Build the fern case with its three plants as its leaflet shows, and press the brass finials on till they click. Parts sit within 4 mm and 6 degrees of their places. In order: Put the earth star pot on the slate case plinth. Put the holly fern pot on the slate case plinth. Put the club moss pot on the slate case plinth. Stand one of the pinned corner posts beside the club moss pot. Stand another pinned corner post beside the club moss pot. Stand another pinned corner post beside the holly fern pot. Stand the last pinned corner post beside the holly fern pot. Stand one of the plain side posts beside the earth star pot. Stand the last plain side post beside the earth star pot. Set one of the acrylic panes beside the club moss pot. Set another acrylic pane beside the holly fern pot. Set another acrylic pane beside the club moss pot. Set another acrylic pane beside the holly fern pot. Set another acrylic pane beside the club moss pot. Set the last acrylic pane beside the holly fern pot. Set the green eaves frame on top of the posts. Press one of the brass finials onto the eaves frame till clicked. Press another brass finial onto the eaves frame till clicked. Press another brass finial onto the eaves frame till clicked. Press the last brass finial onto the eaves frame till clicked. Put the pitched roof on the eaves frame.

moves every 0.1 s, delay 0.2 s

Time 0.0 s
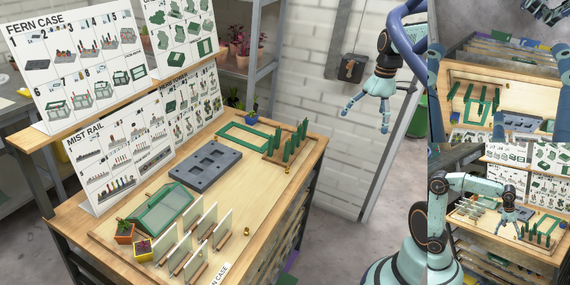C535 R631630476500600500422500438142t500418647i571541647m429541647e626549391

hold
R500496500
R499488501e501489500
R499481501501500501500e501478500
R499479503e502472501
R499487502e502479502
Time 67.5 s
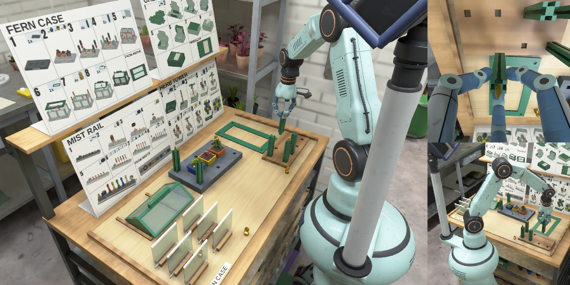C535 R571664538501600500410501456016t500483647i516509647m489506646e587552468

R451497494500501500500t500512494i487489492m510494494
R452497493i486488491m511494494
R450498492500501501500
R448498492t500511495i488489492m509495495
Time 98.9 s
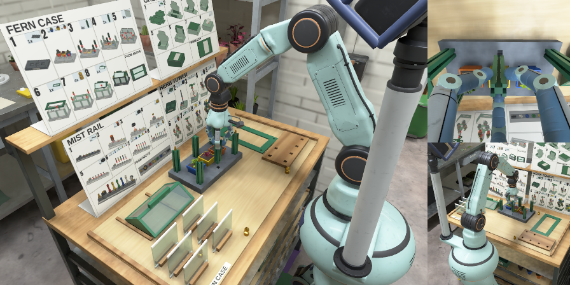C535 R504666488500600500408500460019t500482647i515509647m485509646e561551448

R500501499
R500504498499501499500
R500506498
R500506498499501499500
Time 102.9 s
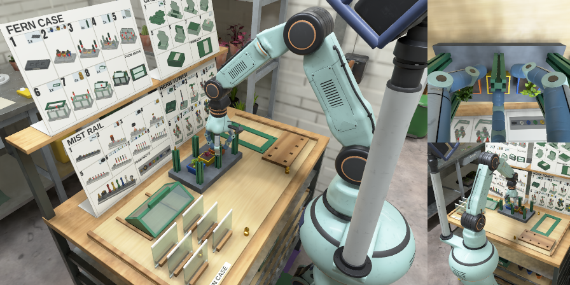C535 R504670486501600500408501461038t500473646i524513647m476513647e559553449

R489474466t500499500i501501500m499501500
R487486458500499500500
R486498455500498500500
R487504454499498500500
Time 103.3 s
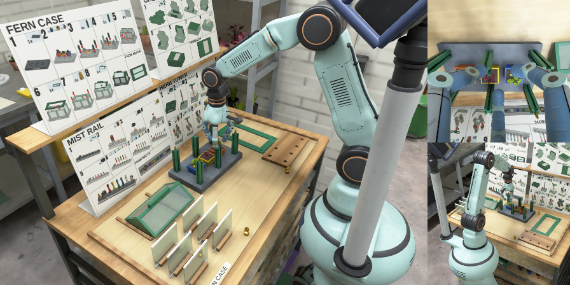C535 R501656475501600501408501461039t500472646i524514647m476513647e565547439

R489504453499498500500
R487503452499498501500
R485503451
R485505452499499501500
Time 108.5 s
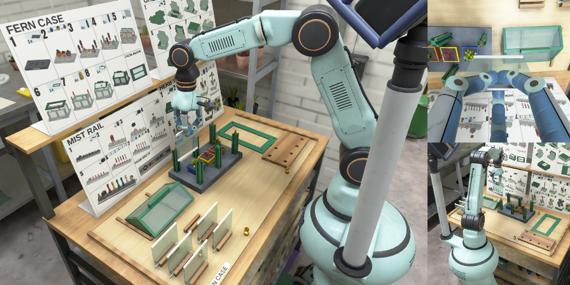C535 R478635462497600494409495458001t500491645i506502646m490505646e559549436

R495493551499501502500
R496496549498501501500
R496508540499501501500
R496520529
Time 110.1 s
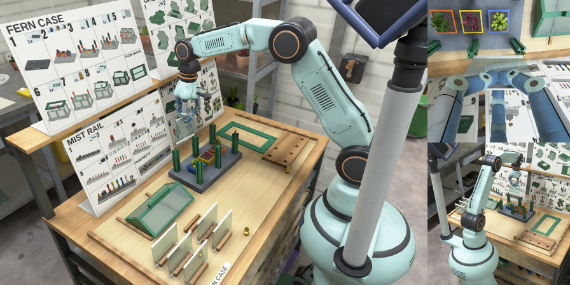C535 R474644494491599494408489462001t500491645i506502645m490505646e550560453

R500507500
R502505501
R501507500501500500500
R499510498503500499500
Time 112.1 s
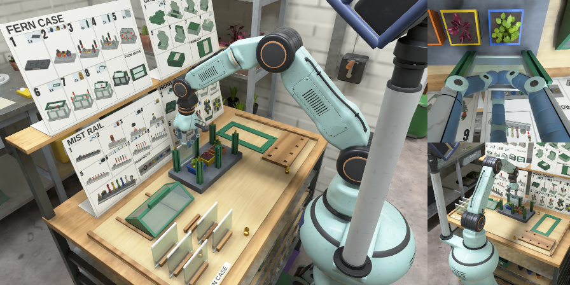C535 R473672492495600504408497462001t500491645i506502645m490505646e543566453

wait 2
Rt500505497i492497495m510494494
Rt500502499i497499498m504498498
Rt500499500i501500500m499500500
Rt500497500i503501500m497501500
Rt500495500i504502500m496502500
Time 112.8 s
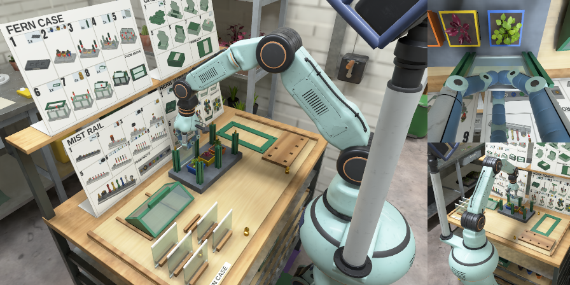C535 R473672492494600504408496462003t500491645i507503646m489506647e543567453

Rt500487501i512508501m490506500
Rm492505500
Rt500493501i508506501m495503500
hold
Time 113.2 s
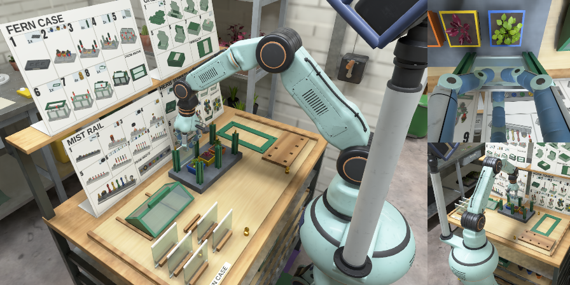C535 R473673492495600504408496462020t500482646i514507646m483510647e542567453

hold
hold
hold
R500491500
R500480499
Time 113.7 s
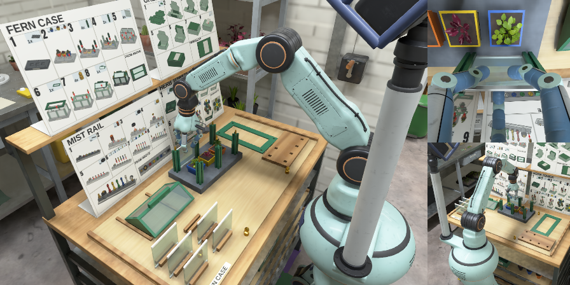C535 R473673492495600504408496462029t500477646i520511647m480511647e542567453

R500470496
R502465490
R506468476
R509475462500500499500t500495500i505503500m496503500
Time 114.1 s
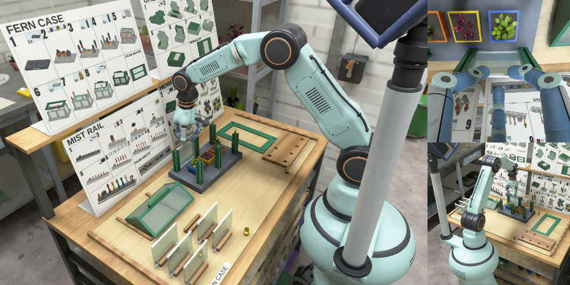C535 R473661490494600504408496462029t500477646i520511647m480511647e546562450

R512487453500499498500
R514499452499498498500
R514504452498498498500
R513504453m499500500
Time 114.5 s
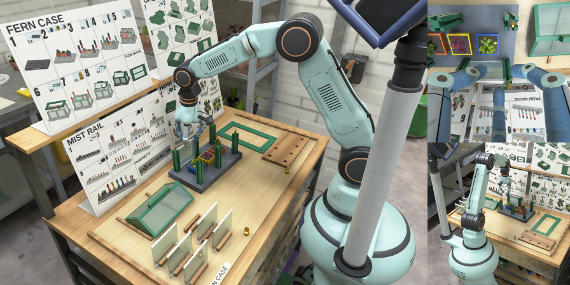C535 R479655472496600504408498460039t500473646i524514647m477514647e553553440

R512505451499499499500
R512506450498498499500
R511507450
R511507450499499499500
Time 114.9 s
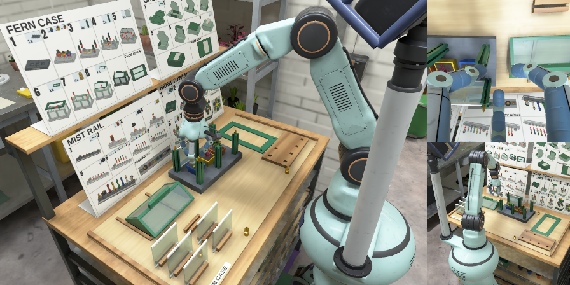C535 R484657453497600503409499459040t500472646i524514647m476514647e557550434

R512507449499499498500
R513506450498499498500
R514505450498498499500
R513506452498498499500
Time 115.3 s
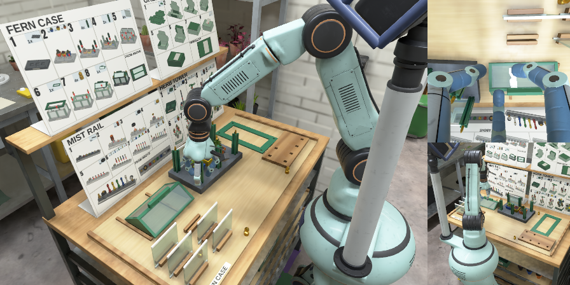C535 R490660428499600502410500457040t500472646i524514647m476514647e561547425

R511514462
R508523474
R503524488
R501520497
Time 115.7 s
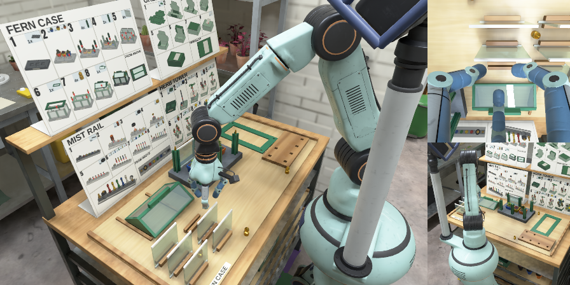C535 R495665413500600501411500455040t500472646i525514647m476514647e562546420

R500511501
hold
hold
R501506500
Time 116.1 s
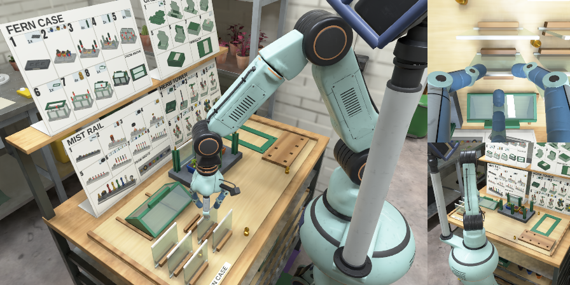C535 R495672411500600500411500455040t500472646i525514647m476514647e557549419

R501513500t500505500i495498500m505497500
R501515500
R500514500t500505500i495497500m505497500
Rt500505500i496497500m505497500
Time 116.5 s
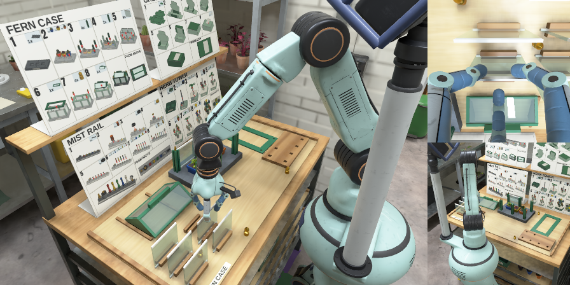C535 R495675411500600500410500455035t500475646i522513647m478513647e556550419

R500502500t500505500i496497500m505497500
Rt500505500i495497500m505497500
Rt500505500i495497500m505497500
Rt500505500i495497500m505497500
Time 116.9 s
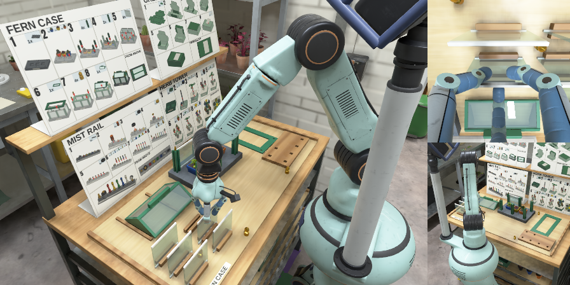C535 R495678411500600500410500455022t500481646i517510647m484509647e553551419

Rt500505500i495497500m505497500
Rt500505500i495497499m505497499
Rt500505500i495497499m506497499
Rt500499500i495497500m501499499
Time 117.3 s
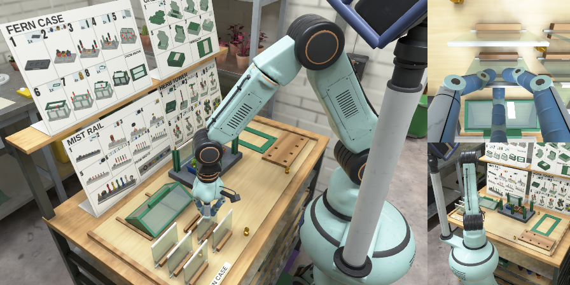C535 R496678411500600500411500455008t500488647i511506647m490506647e553551419

Rt500499500i495498500
Ri494497500
Rt500505498i496498497m506497497
R500499501t500508496i492496494m511494494
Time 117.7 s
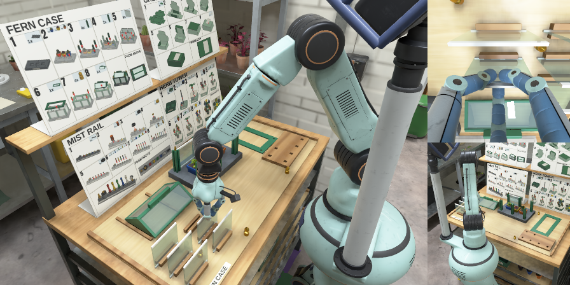C535 R495678411500600500411500455006t500488647i508504648m489506647e553551419

R500490501t500511495i488494491m516492492
R500478501m515492492
R500467500
R499460499
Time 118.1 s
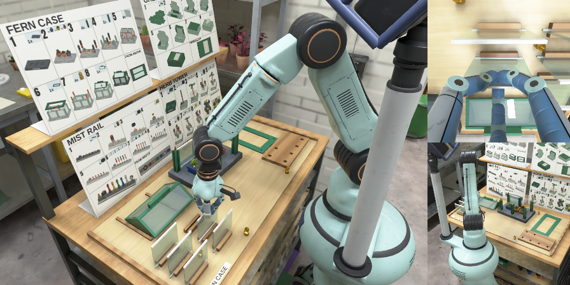C535 R495673411500600500411500455001t500491646i506502646m490505647e556549419

R499454506
R498452516
R498459531500500499500
R498467543
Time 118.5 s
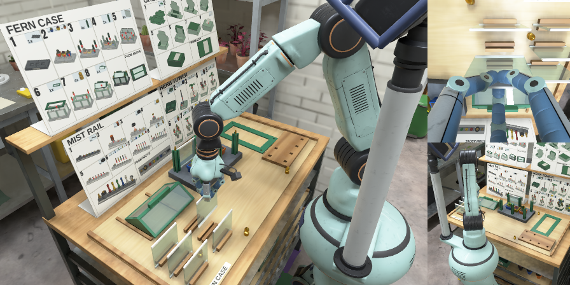C535 R495657413500600500411500455001t500492646i506502646m490505647e565545420

R498477549502501498500
R498484550
R497489551502501498500
R496490552502501498500
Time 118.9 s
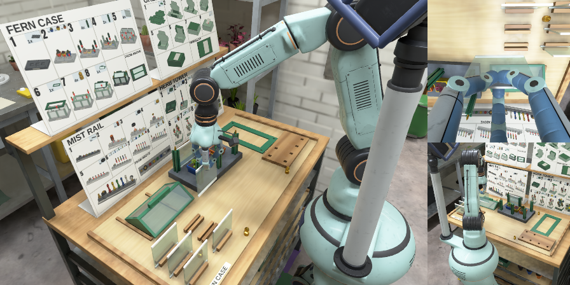C535 R494643431501600501410501456001t500492646i506502646m490505647e571542425

R496490552502501499500
R496490553502501499500
R496491554503501499500
R496493553i488496493
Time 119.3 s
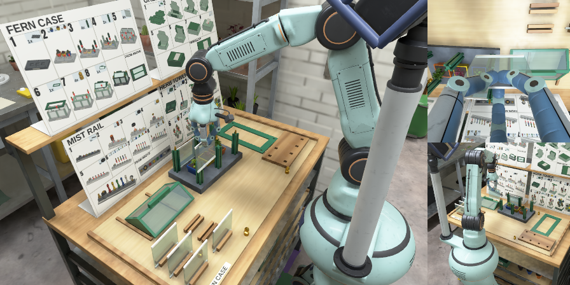C535 R492638457503600502410504458001t500492646i506502646m490505647e568544432

R496494553502501499500
R496494554502501499500
R496492555502501499500
R496490555502501499500
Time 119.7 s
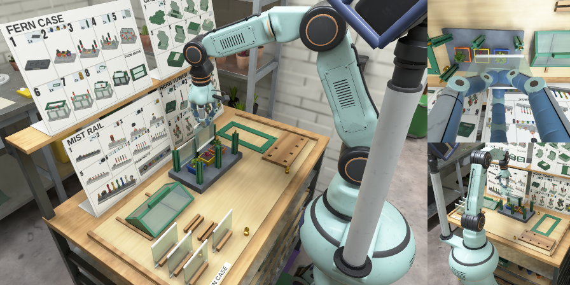C535 R491635480505600504409506459001t500492646i506502646m490505647e562548440

R496491555503501499500
R496494555503501499500
R497506546502501499500
R497519533
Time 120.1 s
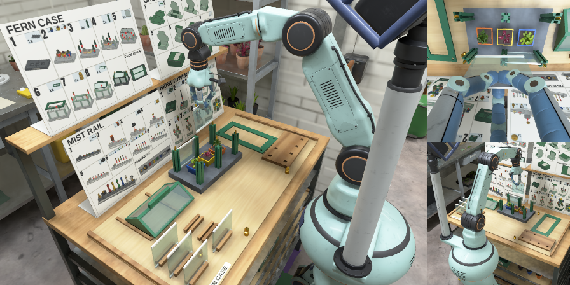C535 R489631502506600507409508460001t500492646i506502646m490505647e558554448

R498522519
R499518507
R500510501
hold
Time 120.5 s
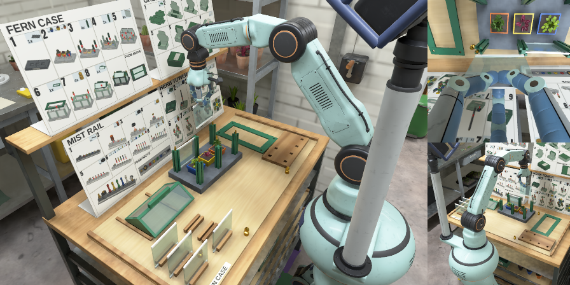C535 R488638514507599507409509461001t500492646i506502646m490505647e552561457

hold
Rm515491491
hold
R502504498502500501500
R503508497504501502500
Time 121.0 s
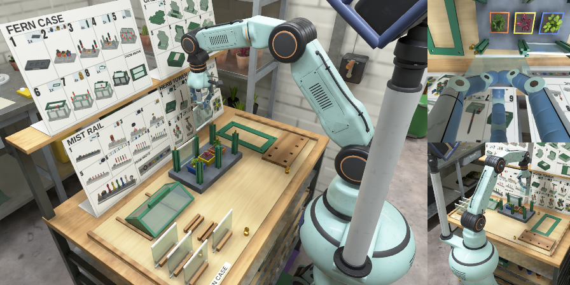C535 R488640514507599508408509461001t500492646i506502646m490505647e552562458

R503509497505501503500
R503510498504500503500
R502509499
R500509500t500507496i489497494
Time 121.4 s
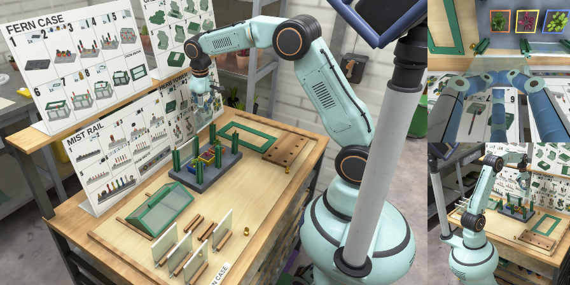C535 R489644513503599514408508462001t500492646i506502646m490505647e554558455

R499507499
R499505498
R501506500499501501500
R503510502498501502500
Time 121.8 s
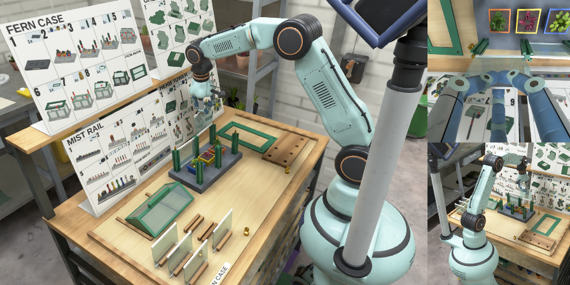C535 R489647513503599514408508462001t500492646i506502646m490505647e554559455

R504514504496500503500
R504515505495500503500
R503509504497500502500
hold
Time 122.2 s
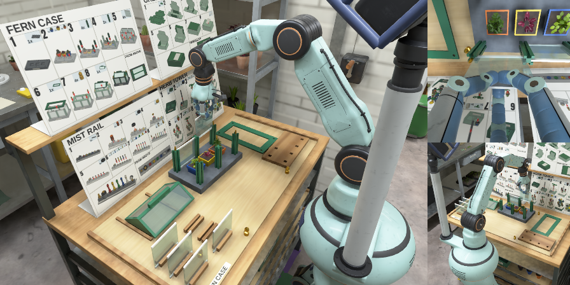C535 R490653514499600509407503462001t500492646i506502646m490505647e554560458

hold
hold
R500500500
R500504500
R500512500499500500500
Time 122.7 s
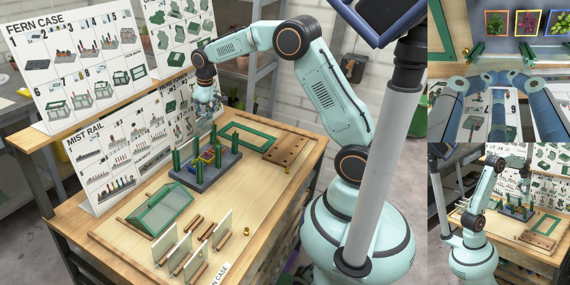C535 R491653515499600508407502462001t500492646i506502646m490505647e554560458

R499521500498499501500
R498528501498499501500
R499530502
R500526502499500500500
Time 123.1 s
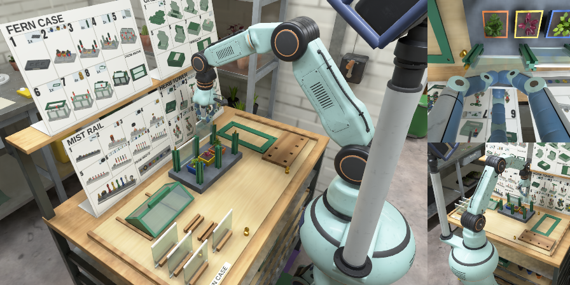C535 R490658514498600507408501462001t500492646i506502646m490505647e553561459

R500519501
R500514500
R499508500i489498494m516491490
R499504499
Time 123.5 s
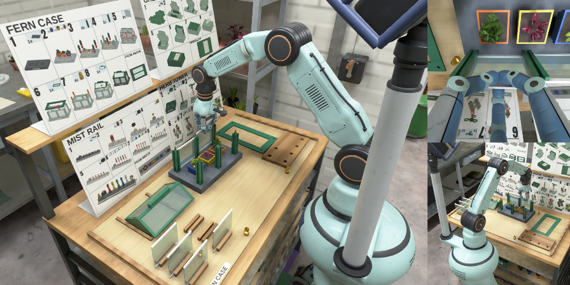C535 R490670515498600505408500461001t500492646i506502646m490505647e550566463

hold
hold
hold
Rt500504498i495499497m508495495
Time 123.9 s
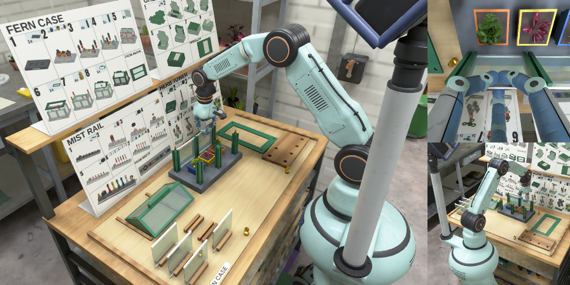C535 R490672515498600505408500461001t500492645i506502646m490505647e549567463

Rt500500501i499500500m501500500
Rt500498500i502501500m498501500
Rt500496500i503502500m497502500
Rt500489500i510506500m492505499
Rt500485500i513508500m490506499
Rt500491501i510507501m493504500
Rm497502500
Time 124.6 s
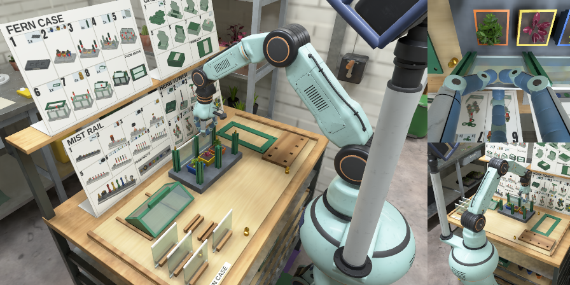C535 R490672515498600505408500461011t500486646i510505646m486508647e549567463

hold
hold
hold
hold
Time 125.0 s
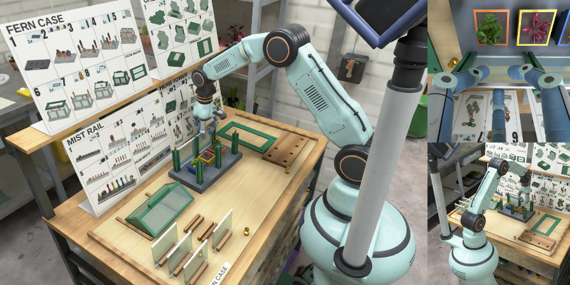C535 R490672515498600505408500461030t500477647i520511647m480512647e549567463

R500490500
R500481498
R501475490
R502474479t500495500i504503500m496502500
R505482465499499500500
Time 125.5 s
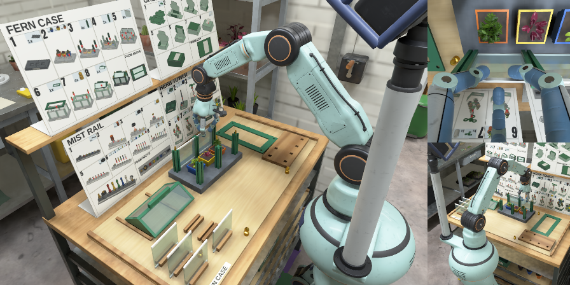C535 R490666514498600505408500462030t500477647i520511647m480512647e551563461

R507491453m497502500
R509496448499499499500
R509497447498499499500i501500500
R510497446
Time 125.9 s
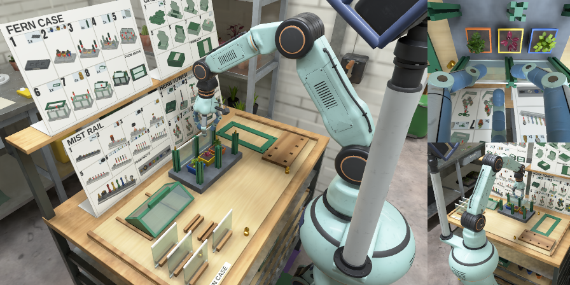C535 R492660500497600505408499461039t500473647i523514647m476513647e556556453

R510497448499499500500
R509498448499498500500
R507501449498499499500
R505501449498499499500
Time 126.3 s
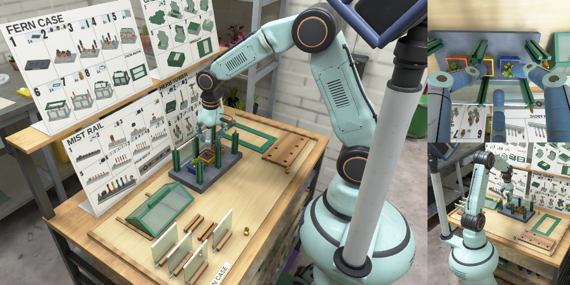C535 R496659477498600504409499459040t500472647i524514647m476514647e562549441

R504500449
R505499449498499499500
R505498449
R506497448498499500500
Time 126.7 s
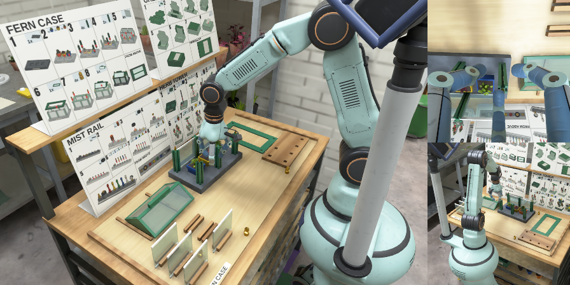C535 R499659455498600503409500458040t500472647i524514647m476514647e567545433

R508498447
R509500447498499499500
R508501448
R507502449498499500500
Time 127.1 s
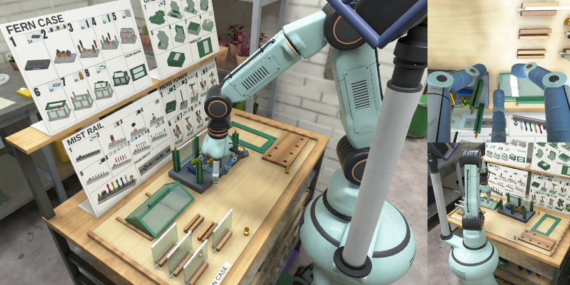C535 R502658432499600502410499457040t500472647i524514647m476514647e572542426

R505505452498498500500
R505518463
R503529476
R500529488
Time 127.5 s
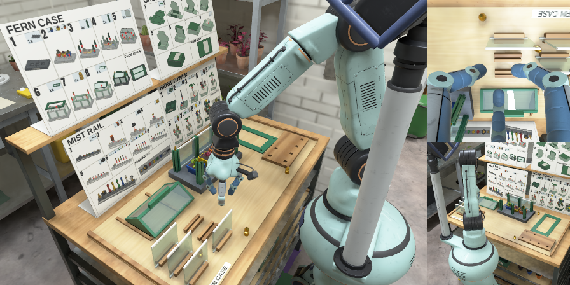C535 R506659410499600500411499455040t500472647i524514647m476514647e573542420

R500522496
R500512499
hold
R500500500
